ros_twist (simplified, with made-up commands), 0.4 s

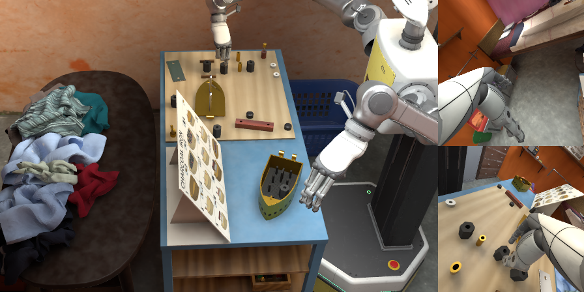R 586 -414 75, 0 0 -100, -10 100 0, 18, tips 15 26 134, 17 75 136, 7 47 80, -11 43 71. L 460 602 467, 0 0 -100, -77 -64 0, 104, tips 9 10 133, 25 -112 135, 7 -113 135, -11 -113 131. Base. Camera 797 1433 1446, -8 -70 -71, -100 8 3

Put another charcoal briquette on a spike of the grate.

right_twist: {linear: {x: 0.002, y: 0.001, z: -0.031}, angular: {x: 0.00, y: -0.02, z: -0.09}}
right_gripper: {position: 0.021}
right_thumb: {thumb_x: -0.001, thumb_y: -0.004, thumb_z: 0.000}
right_index: {index_x: 0.001, index_y: 0.007, index_z: 0.000}
right_middle: {middle_x: 0.000, middle_y: 0.000, middle_z: 0.000}
right_ring: {ring_x: 0.000, ring_y: 0.000, ring_z: 0.000}
left_twist: {linear: {x: 0.000, y: 0.000, z: 0.000}, angular: {x: 0.00, y: 0.00, z: 0.00}}
left_gripper: {position: 0.104}
left_thumb: {thumb_x: 0.000, thumb_y: 0.000, thumb_z: 0.000}
left_index: {index_x: 0.000, index_y: 0.000, index_z: 0.000}
left_middle: {middle_x: 0.000, middle_y: 0.000, middle_z: 0.000}
left_ring: {ring_x: 0.000, ring_y: 0.000, ring_z: 0.000}
cmd_vel: {linear: {x: 0.000, y: 0.000}, angular: {z: 0.000}}
